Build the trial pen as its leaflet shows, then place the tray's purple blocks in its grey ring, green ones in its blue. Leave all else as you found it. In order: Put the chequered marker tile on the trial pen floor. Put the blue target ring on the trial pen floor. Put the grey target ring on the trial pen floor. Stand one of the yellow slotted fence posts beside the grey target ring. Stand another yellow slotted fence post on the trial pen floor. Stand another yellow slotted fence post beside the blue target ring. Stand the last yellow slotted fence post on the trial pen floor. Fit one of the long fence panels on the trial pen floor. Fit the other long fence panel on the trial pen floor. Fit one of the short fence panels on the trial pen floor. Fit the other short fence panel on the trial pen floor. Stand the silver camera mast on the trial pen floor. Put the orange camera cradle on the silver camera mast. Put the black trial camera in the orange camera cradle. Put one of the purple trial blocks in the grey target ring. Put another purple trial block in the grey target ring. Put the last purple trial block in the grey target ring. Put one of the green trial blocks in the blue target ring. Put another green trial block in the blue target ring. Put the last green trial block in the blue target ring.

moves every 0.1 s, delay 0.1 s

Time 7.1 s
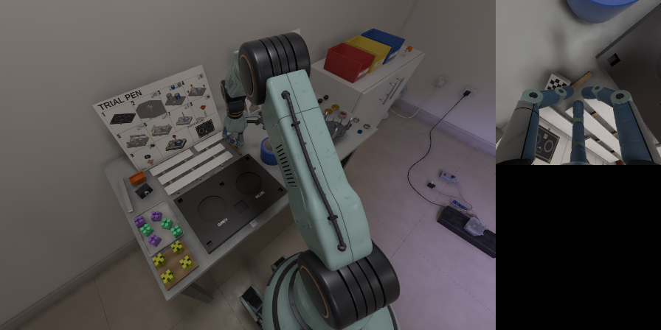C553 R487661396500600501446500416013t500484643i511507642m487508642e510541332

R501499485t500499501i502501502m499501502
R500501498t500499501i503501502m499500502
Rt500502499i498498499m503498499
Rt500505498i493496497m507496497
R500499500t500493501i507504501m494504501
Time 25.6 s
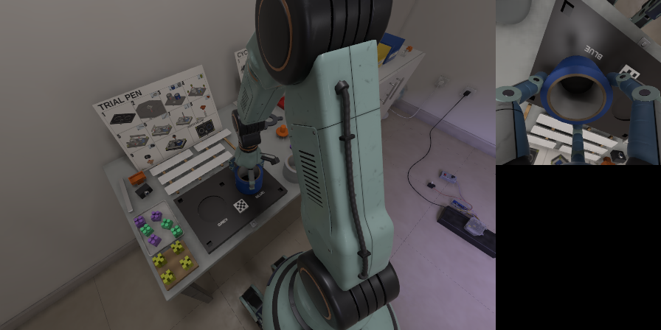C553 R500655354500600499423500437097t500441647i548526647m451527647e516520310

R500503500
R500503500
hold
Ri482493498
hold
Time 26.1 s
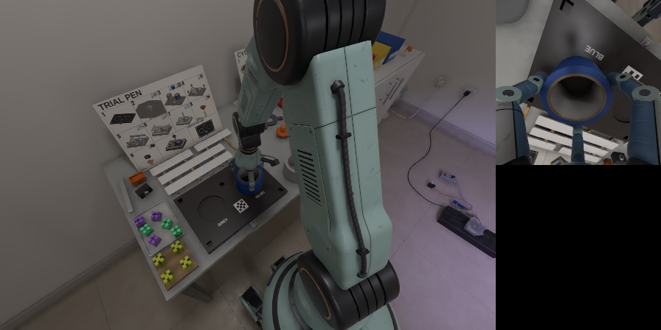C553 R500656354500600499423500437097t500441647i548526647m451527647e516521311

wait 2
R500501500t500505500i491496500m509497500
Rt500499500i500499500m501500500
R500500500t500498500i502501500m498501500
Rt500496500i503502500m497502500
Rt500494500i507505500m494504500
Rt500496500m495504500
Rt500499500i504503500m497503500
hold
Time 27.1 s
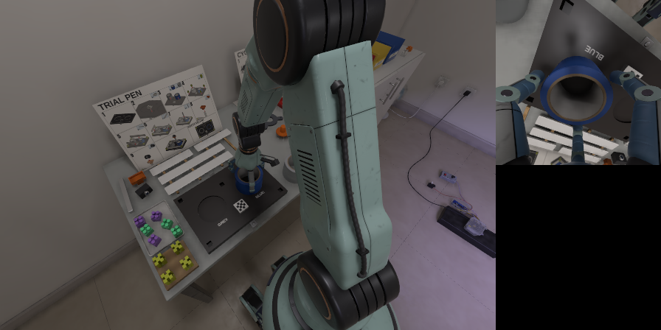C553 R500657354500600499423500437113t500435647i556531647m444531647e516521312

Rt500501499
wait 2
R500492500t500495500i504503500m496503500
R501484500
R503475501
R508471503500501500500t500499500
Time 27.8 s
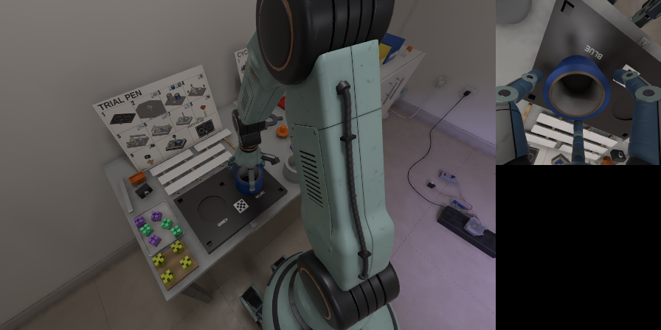C553 R500652354500600499423500437120t500431647i559534647m441534647e518518307

R520477507500503500500
R532488511500505500500
R542495514500507500500
R548498516500508500500
R551499517500508499500
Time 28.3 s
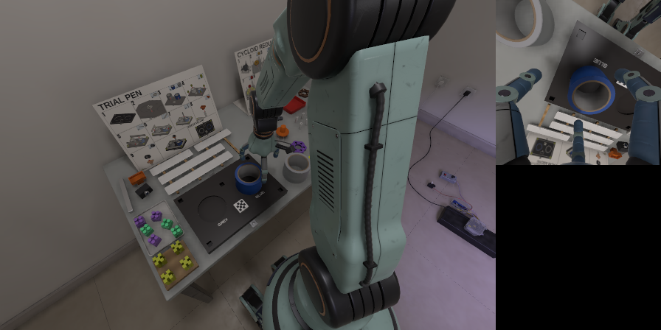C553 R515644360499600500417499444121t500431647i559534647m441534647e526515305

R550499517500508499500
R549499517500508499500
R548501516500507499500
R539506513501506499500
R528511509501505499500
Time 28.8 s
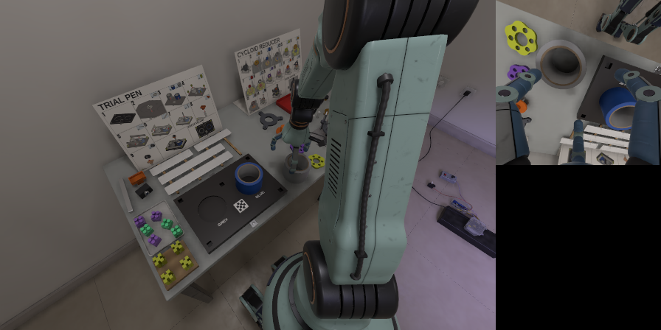C553 R539643368499600499411499455121t500431647i559534647m441534647e533517310

R516514505
R506514503
R501508501
R500502500500500500500
hold
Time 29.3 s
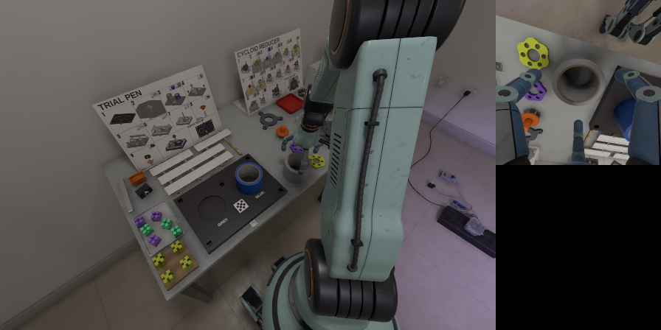C553 R548649371500600500409500459121t500431647i559534647m441534647e537521316

hold
hold
R500507500
R500514499
R500519499
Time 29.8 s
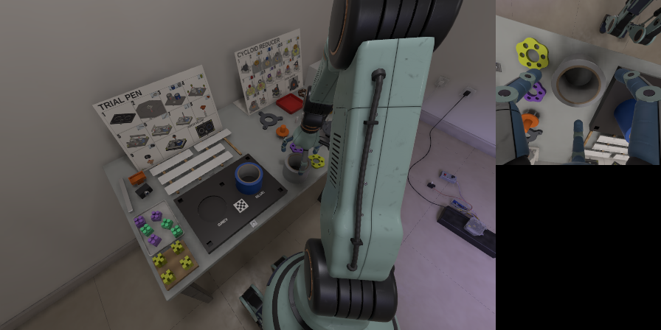C553 R548651371500600500409500459121t500431647i559534647m441534647e537521317

R500521500
R499519499
R499514499
R500507500
R500502500
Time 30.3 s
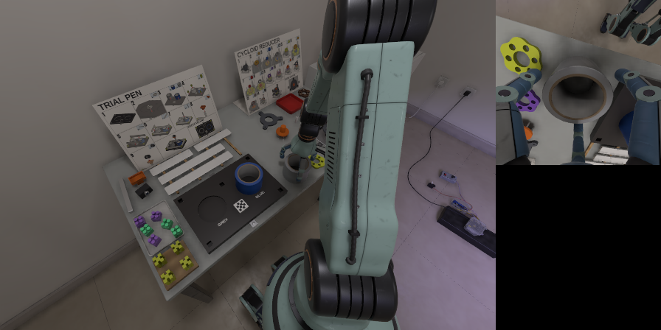C553 R547660370500600500409500459121t500431647i559534647m441534647e537526324

hold
Rt500507500i496498500m505497500
Rt500513500i490495500m510494500
Ri490495500m510494500
Rt500507500i491494500m509495500
Rt500492500i497498500m504498500
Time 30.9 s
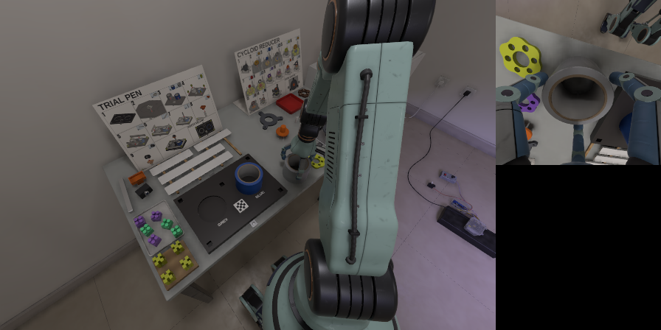C553 R547660370500600500409500459100t500442647i550529647m450529647e537526324

Rt500493500i500499500m501499500
Rt500500501i493496500m507496500
Rt500510500i486492499m514492499
Rt500514500i481490498m519489498
Rm518491499
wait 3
R500492500
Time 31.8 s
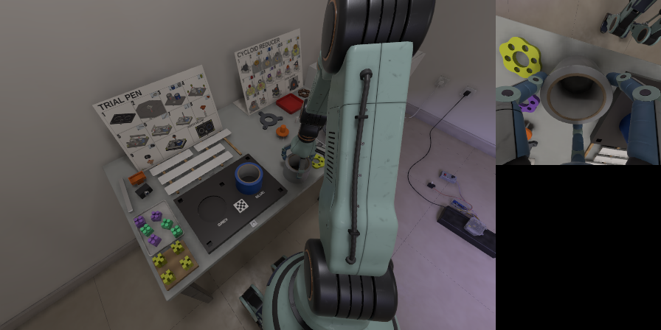C553 R547660370500600500409500459097t500440647i548526647m451527647e537526324

R499483499
R492472496
R484465492
R474463487
R467466483
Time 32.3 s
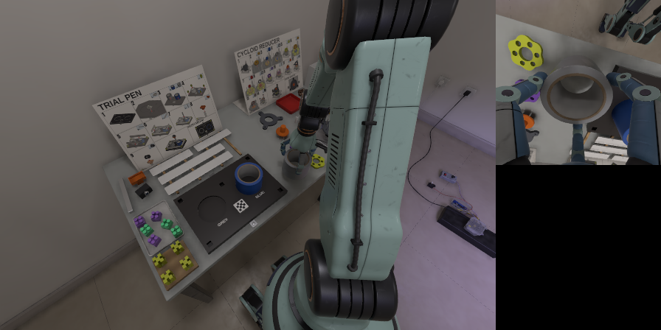C553 R543648368500600500409500459097t500440647i548526647m451527647e533518311

R463468481
R462470480
R459473479
R457477478
R455483477499500500500
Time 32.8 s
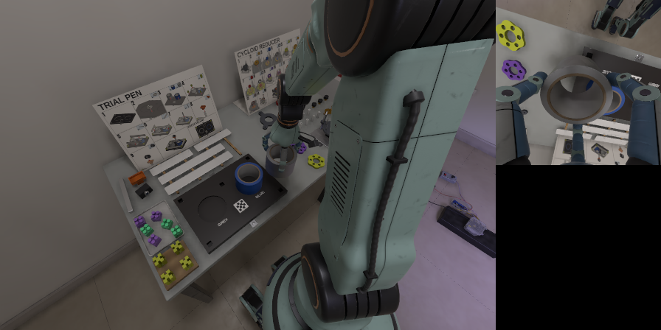C553 R522632357500600500409500459097t500440647i548526647m451527647e528510292

R454490477
R454497477m518492498
R453503476
R453509476
R454514476
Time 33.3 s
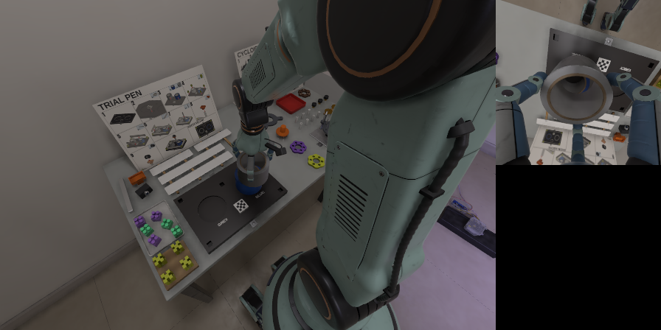C553 R497629344501600500409501459097t500440647i548526647m452527647e524509287

R456518477
R457522478
R458525479
R460527480
R469529484
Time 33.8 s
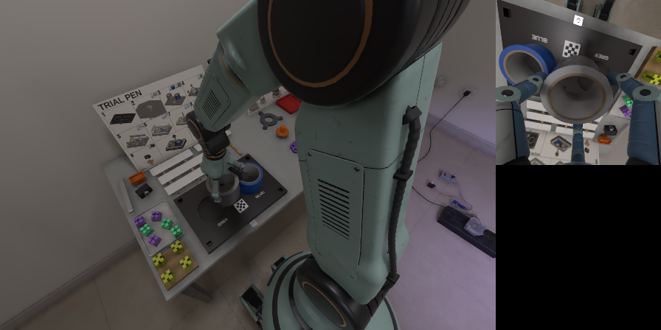C553 R474641332501600500409501459097t500440647i548526647m452527647e512513293

R480529489
R490524494
R496516498
R499508500
hold
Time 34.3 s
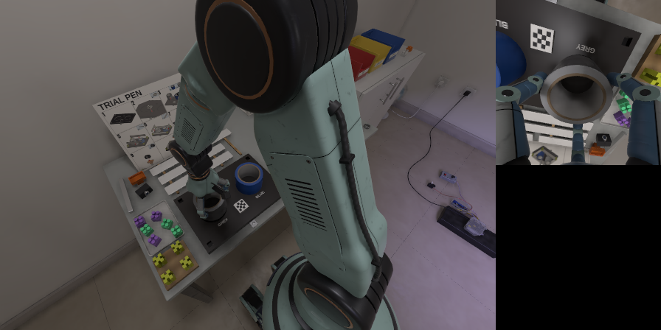C553 R467653328501600499409500459097t500440647i548526647m452527647e504519298

hold
hold
hold
R500502500
R500504499500500501500m518493498
R500504499
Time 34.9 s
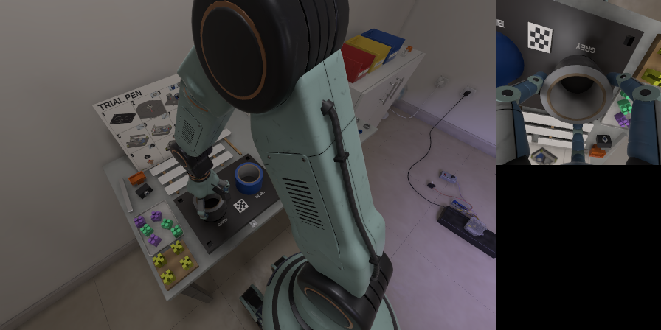C553 R467654328500600499409499459097t500440647i548526647m452527647e504519299

R500503500
R500503500i482493499
R500503500
R500504500
R500504500
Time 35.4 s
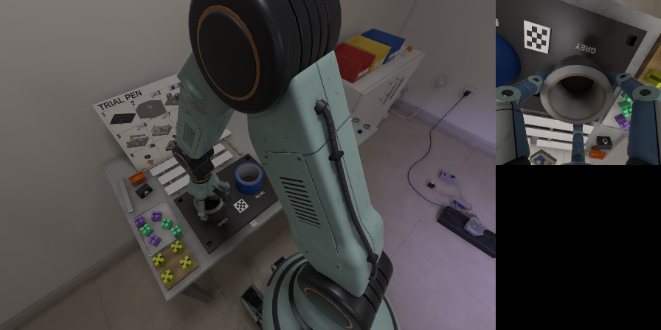C553 R467656328499600499409499459097t500441647i549527647m452527647e502520300

hold
R500500500
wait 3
R500501500t500505501i490496500m509496500
Rt500499500i500500501m500500501
Rt500498500i502501500m498501500
Rt500496500i503502500m497502500
Rt500494500i506504500m493504500
Rt500496500i505504500m494504500
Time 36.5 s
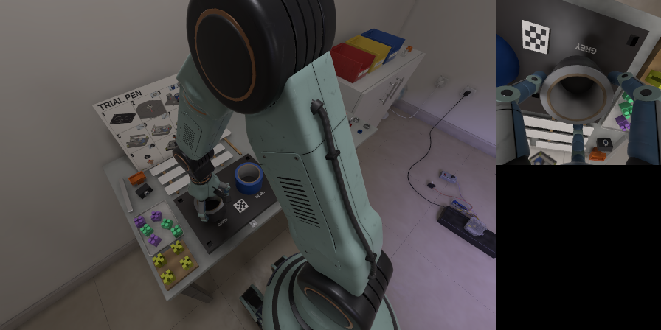C553 R467657328499600499409499459106t500436647i552529647m448529647e502520300

Rt500499500m496503500
Rm499501500
Rt500501500
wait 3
R500492500
R500483500
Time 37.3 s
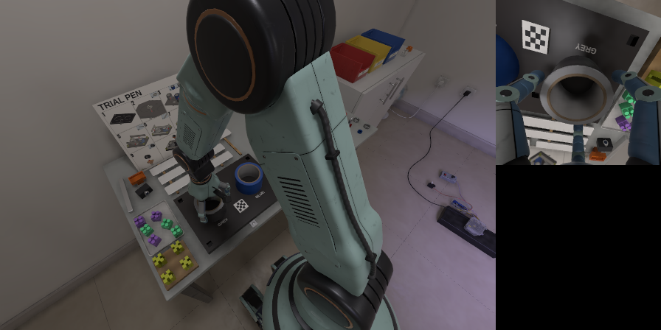C553 R467655328499600499409499459112t500435647i556531647m444532647e503520299

R500475499
R498472497500499500500t500506500i496498500m505498500
R494480491500498500500t500512500i490495500m510495500
R490491484500496499500m510495500
R483501473500494499500t500507500i490495500m510494500
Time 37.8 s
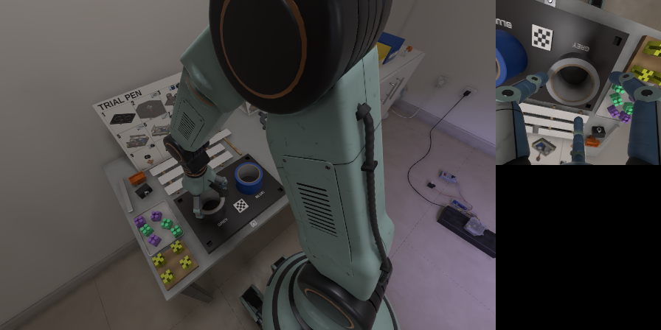C553 R464645324500600500410499456095t500445647i548528647m452528647e508515292

R476505464500492500500t500504500i490494500m510494500
R473507458500490500500t500504500i490494500m510494500
R473507457500490500500t500505500i490494500m510494500
R475506461500491500500t500508500i489494500m511494500
R478506467499492500500t500511500i489494500m511494500
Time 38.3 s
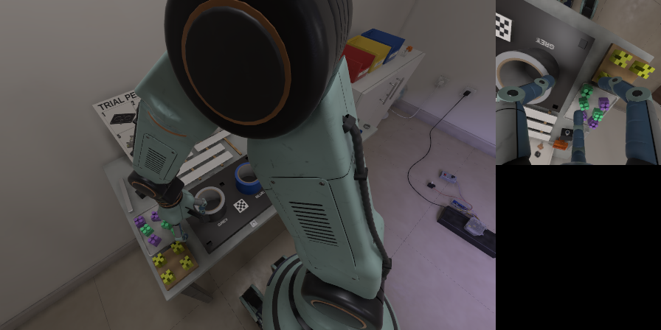C553 R451648303501600501419501441068t500453647i534520647m466520647e500516287

R485510477499495501500t500512500i494497500m505497500
R490514485499497501500t500513500i495497500m505497500
R495516492t500502499i496498499m503498499
R498514497t500505498i490494497m511494497
R500508499t500504499i497498499m503498499
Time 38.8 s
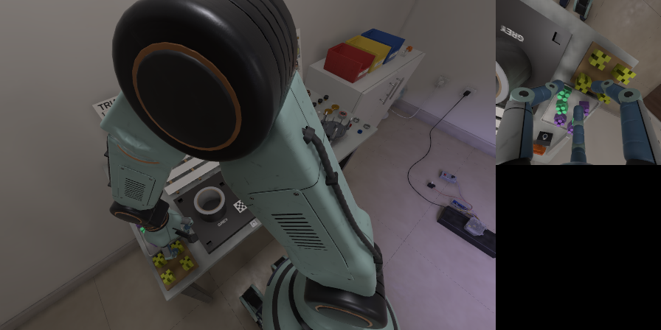C553 R446655295500600500422500437045t500465646i524514646m476514646e493520286

R501503500500499500500t500510498i493496497m507496497
Rt500502501i504502501m496502501
Rt500501500i499499500m501499500
Rt500498501i505503502m495502502
hold
Rm497502501
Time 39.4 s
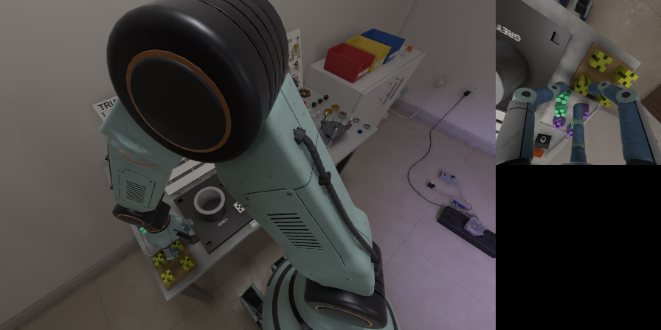C553 R446656295500600500423500437040t500471646i524514646m476513646e492521286

hold
hold
R500505500500501500500
R500511499
R500516499
R500518499
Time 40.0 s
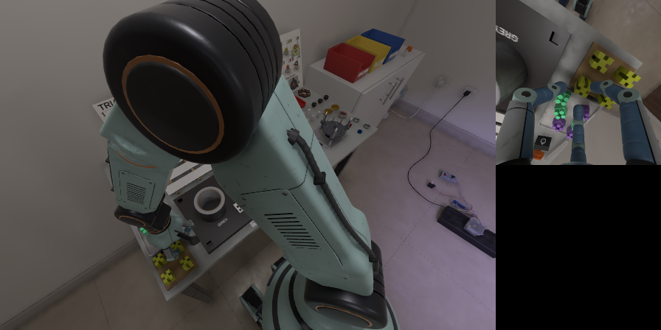C553 R446659295500600500422500437042t500471646i525515646m475514646e489523287

R500516500
R500512500
R500506500
hold
hold
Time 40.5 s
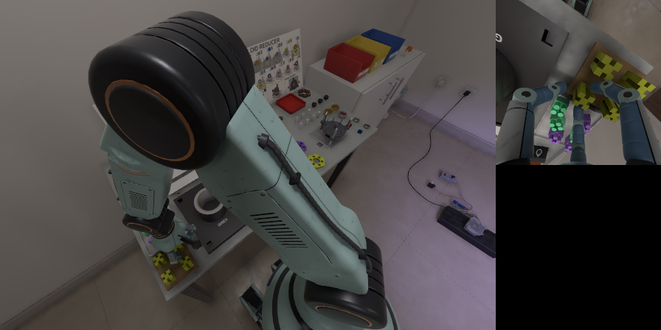C553 R446665295500600500422500437042t500471646i525515646m475514646e485526288

Rt500505500i495497500m505497500
Rt500511500i490494500m510494500
Rt500511500i490494500m510494500
Rt500501500i498499499m502499499
Rt500501499i495498497m505498497
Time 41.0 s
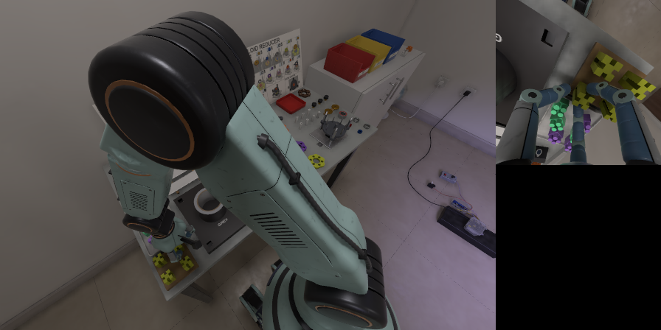C553 R446665295500600500422500437026t500481646i519510647m481510647e486526288

Rt500504497i489495494m511495494
Rt500509496i485493493m514493493
Ri486494493
hold
Rt500502499
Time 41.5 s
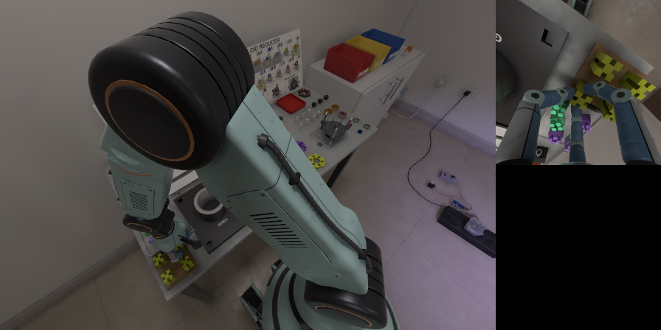C553 R446665295500600500422500437019t500486643i518507645m482507645e485526288

hold
hold
R500493500
R501485500m514497494
R504477501
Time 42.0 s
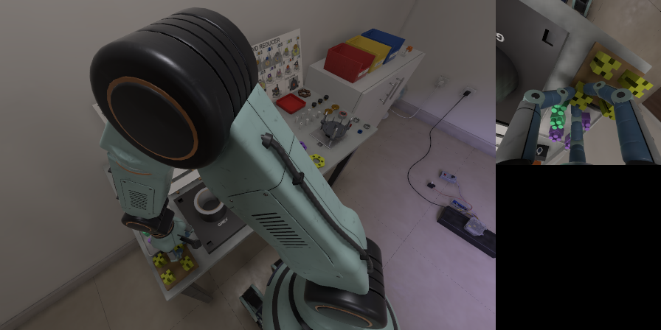C553 R446662295500600500422500437019t500486643i518507645m482507645e488524287

R509472501t500501499
R522477502501500498500
R534485504502500497500i487497495
R539492505503500497500
R539497505503500497500
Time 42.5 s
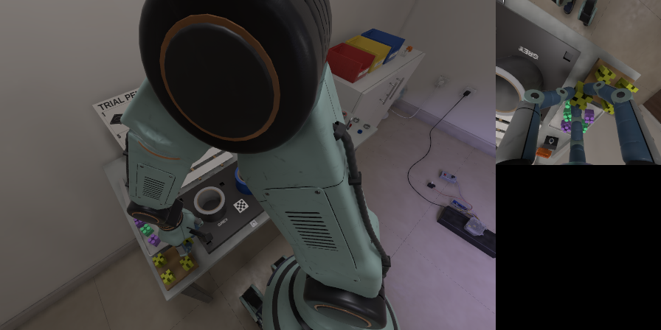C553 R457652296502600502422503437019t500486643i518507645m482506645e499517285

R532506504502499497500
R521514502i487497494
R510516501
R503513500
R500507500
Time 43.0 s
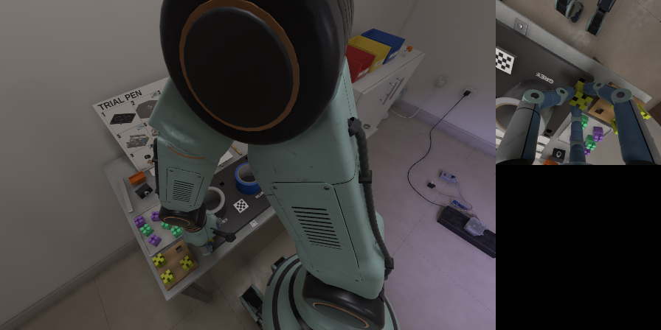C553 R470657298505600504423507437019t500486643i518507645m482506645e501516286

R500503500
hold
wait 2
R500502500500501501500
R501503500499501502500
R501503500499501502500
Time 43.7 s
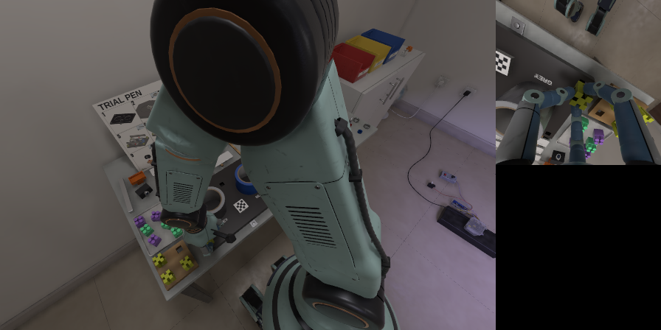C553 R470659298504600504422506437019t500486643i518507645m482506645e500517287

R500502501
R500503500
R500503500i487498495
R500503500
R500504500
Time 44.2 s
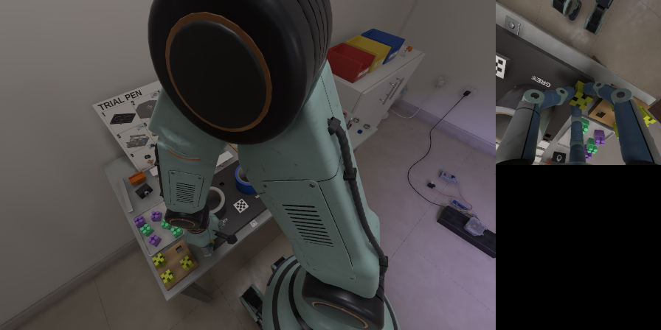C553 R470660298503600504422505438019t500486643i518507645m482506645e499517288

R500505500i486498494
R500506500t500501500
R500507500
R500507500
R500505500
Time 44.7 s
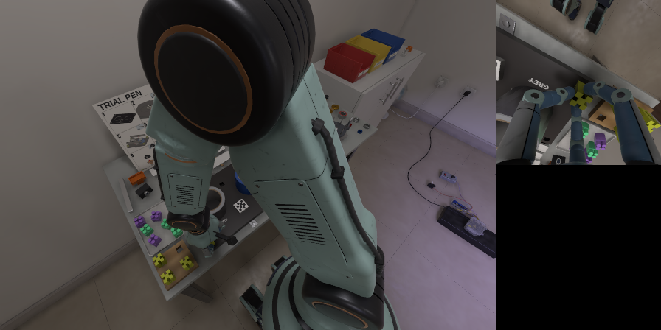C553 R470663298503600503422505438019t500486643i518507645m482506645e496520289

hold
R500501500499500501500
hold
R500501500500500500500i487498495
Rm514498494
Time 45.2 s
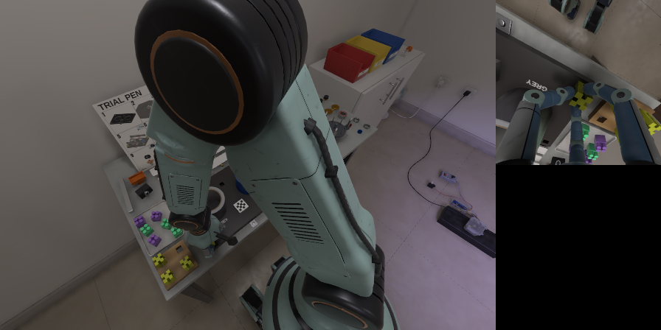C553 R470664298502600503422503438019t500486643i518507645m482506645e495520290

hold
hold
Ri493499498m507499498
Rt500499500i499500500m500500501
Rt500498500i502501500m498501500
Rt500496500i503502500m497502500
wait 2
Rt500497501i501502500m499502500
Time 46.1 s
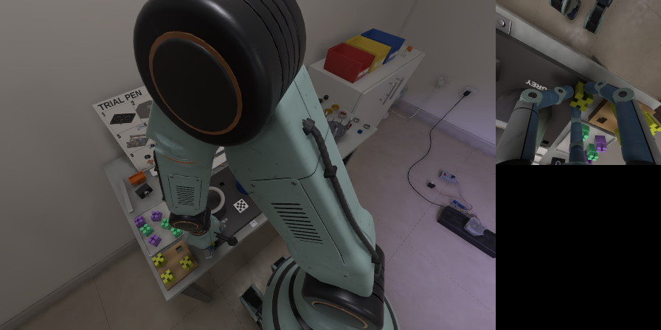C553 R470664298503600503422504438027t500482643i521508645m478508645e495520290

Rt500495502i501503501m499503501
Rt500494503i501504501m499504501
Rt500495502i501503501m499504501
Ri501502501
Rt500498501
hold
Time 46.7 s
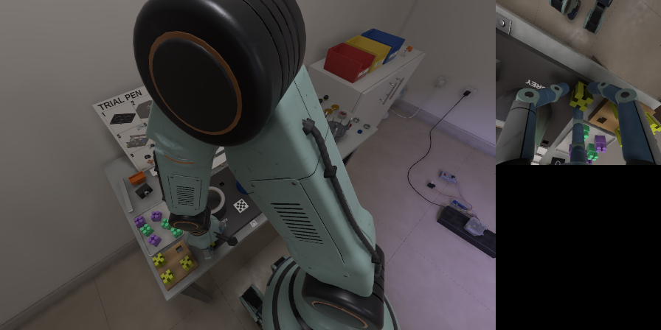C553 R470664298503600503422504438035t500475646i523513646m477513646e495520290

R500495500t500496500i503502500m497502500
R500487500t500497500
R498479498
R495472494
R486472486499500500500
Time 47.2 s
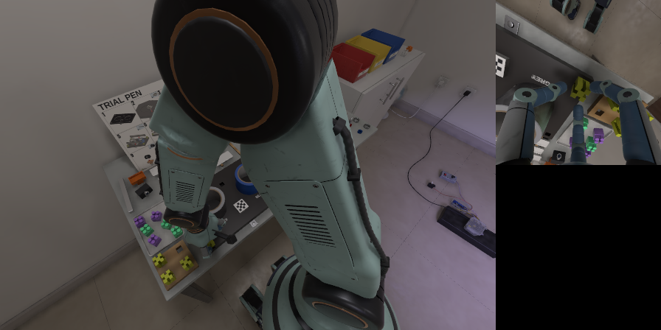C553 R469656297502600503422504438042t500471646i525514646m475514646e503515286

R475481476498500501500
R471492472498500501500
R473502475498500501500
R481509483
R491514491499499501500
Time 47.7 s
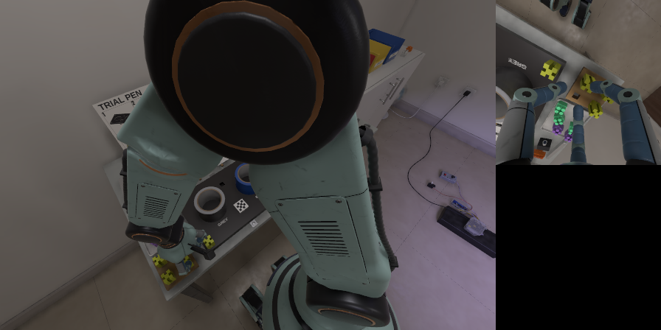C553 R456652285501600501422501438042t500471646i525514646m474515646e499515281

R497512497
R500506499499500501500
hold
hold
hold
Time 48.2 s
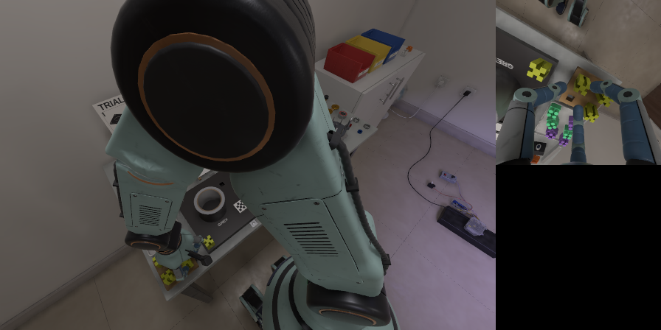C553 R455655284500600500422500437042t500471646i525514646m474515646e497517281

hold
R500505501500499500500
R501511501
R501516500500499500500
R501518500500499500500
R500516500500499500500
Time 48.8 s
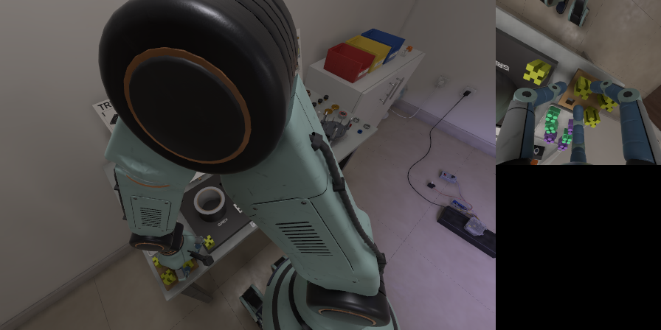C553 R456660284500600500423500436042t500471646i525514646m474515646e493519282

R500512500
R500506500
hold
hold
Rt500505500i495497500m505498500
Rt500512500i490494500m510495500
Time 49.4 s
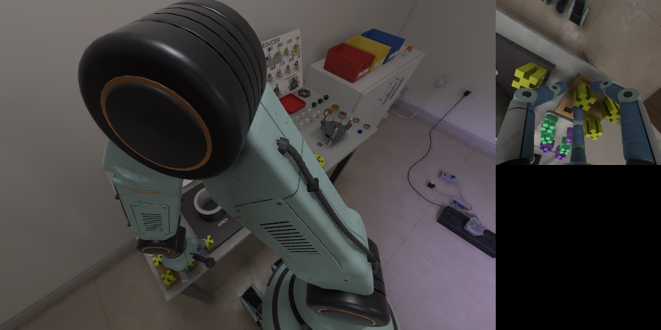C553 R456665284500600500424500436042t500471646i525514646m475514646e488522283

Ri490494500m510494500
Rt500502500i498499500m502499500
Rt500501498i495498497m504498497
Rt500505497i490496495m509495495
Rt500510495i485493492m514492492
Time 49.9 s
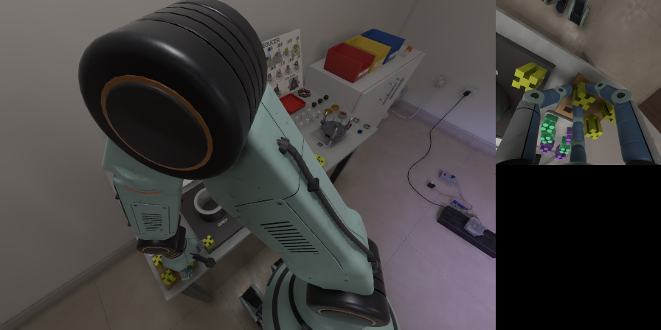C553 R456665284500600500423500436025t500481646i519509646m481510646e488522283

Rm514493494
Rt500505498i486494493m515495494
Ri486495494
hold
Ri485495494
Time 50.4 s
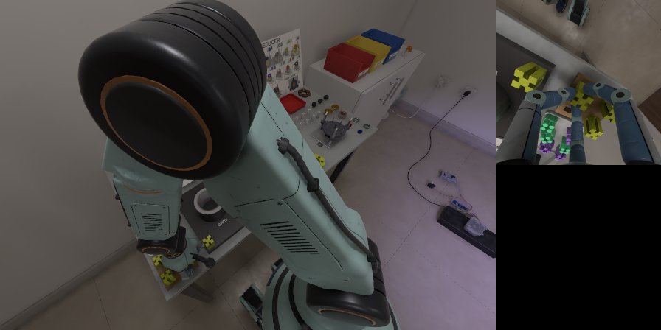C553 R456665284500600500423500436017t500488643i517507645m482507645e488522283

hold
hold
R500492500
R500482501
R498474506i485496493
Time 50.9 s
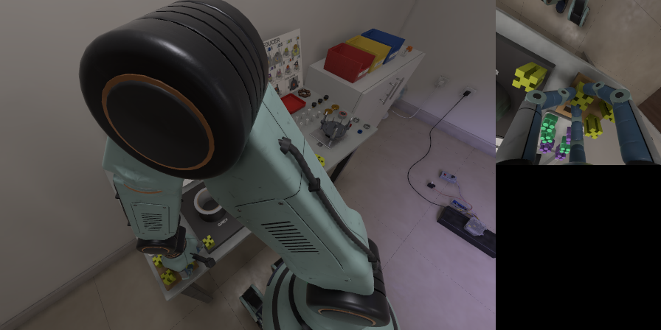C553 R456664284500600500423500436017t500488643i517506646m482507645e490521283

R495472514
R490480529501500499500
R487490543502500498500
R484496550502500498500
R483497552502501499500
